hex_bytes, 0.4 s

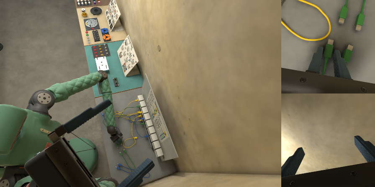R 0 253 50, 76 0 65, 60 36 -71, 110. L -51 1589 261, 34 87 -37, -73 0 -68, 24. Base. Camera 2463, 9 89 45, 100 -10 0

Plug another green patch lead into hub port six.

7FF7EF7F98008008000007F47FF808800800800FFF800800800
